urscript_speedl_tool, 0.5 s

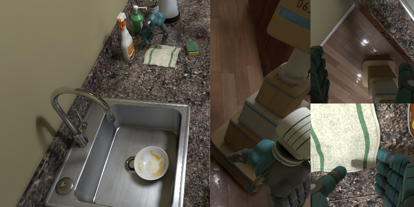R -52 713 1111, 1 100 -1, -93 1 38, 65, tips 0 -49 181, 43 42 184, 14 42 184, -14 42 184, -43 42 184. L 252 613 200, 0 100 0, -58 0 82, 156, tips 0 97 180, 43 -93 183, 14 -93 183, -14 -93 183, -43 -93 183. Camera 1650, -6 77 64, 100 8 0

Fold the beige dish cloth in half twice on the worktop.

speedl(in_tool([-0.024, 0.015, 0.003, -0.01, 0.00, -0.42]), a=5) # right
rq_move(194) # right
set_thumb([0.000, 0.018, 0.000]) # right
set_index([0.000, -0.017, 0.000]) # right
set_middle([0.000, -0.017, 0.000]) # right
set_ring([0.000, -0.017, 0.000]) # right
set_little([0.000, -0.017, 0.000]) # right
speedl(in_tool([0.000, 0.000, 0.000, 0.00, 0.00, 0.00]), a=5) # left
rq_move(0) # left
set_thumb([0.000, 0.000, 0.000]) # left
set_index([0.000, 0.000, 0.000]) # left
set_middle([0.000, 0.000, 0.000]) # left
set_ring([0.000, 0.000, 0.000]) # left
set_little([0.000, 0.000, 0.000]) # left
